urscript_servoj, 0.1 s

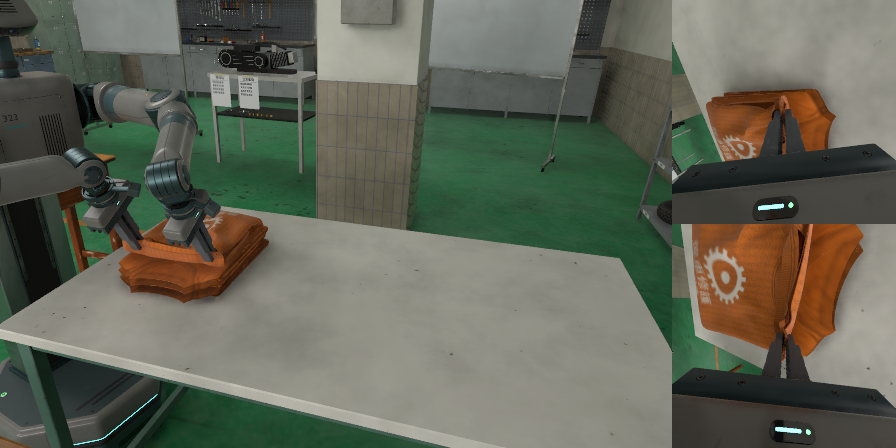R joints 86 36 -90 116 -83 64 -116, 502 -26 99, -12 44 -89, 21 -87 -45, 8. L joints 95 -9 -113 45 99 -101 65, 698 20 98, -11 44 -89, 21 -87 -46, 6. Torso joints 655. Base. Camera 1438 -698 627, -44 80 -41, 87 49 1
servoj([1.4940, 0.6263, -1.5789, 2.0203, -1.4421, 1.1250, -2.0330]) # right
rq_move(239) # right
servoj([1.6630, -0.1549, -1.9761, 0.7928, 1.7353, -1.7705, 1.1280]) # left
rq_move(242) # left
set_torso([0.655])
set_base([0.000, 0.000, 0.0000])

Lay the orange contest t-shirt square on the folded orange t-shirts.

servoj([1.4983, 0.6186, -1.5887, 2.0211, -1.4562, 1.1346, -2.0203]) # right
rq_move(209) # right
servoj([1.6593, -0.1457, -1.9670, 0.8019, 1.7364, -1.7551, 1.1306]) # left
rq_move(213) # left
